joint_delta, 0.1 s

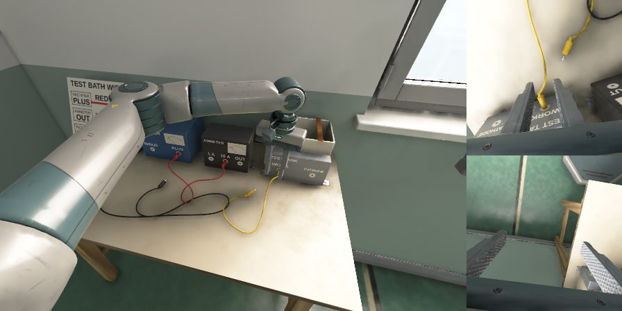R joints 107 62 -74 111 -70 115 -125, 488 -375 1113, 0 0 -100, 0 100 0, 128. L joints 90 14 -90 85 90 -90 59, 639 5 883, 0 0 -100, 21 98 0, 34. Torso joints 628. Base. Head 14 40. Camera 138 17 1363, 74 18 -65, 23 -97 0

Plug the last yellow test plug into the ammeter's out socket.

R500499500499500501499500 L494574483599493518285500
